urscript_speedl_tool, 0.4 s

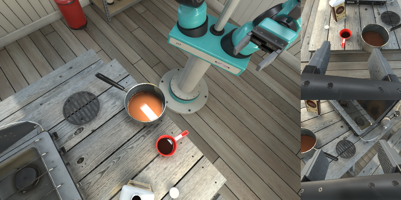R -208 288 468, -19 42 -89, -89 -45 -2, 94. L 305 358 280, -69 45 -57, -56 16 81, 72. Camera 755, 4 93 36, 100 -4 0

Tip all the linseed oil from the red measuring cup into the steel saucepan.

speedl(in_tool([0.000, 0.000, 0.000, 0.00, 0.00, 0.00]), a=5) # right
rq_move(0) # right
speedl(in_tool([-0.071, -0.037, 0.194, -0.01, -0.25, -0.04]), a=5) # left
rq_move(122) # left
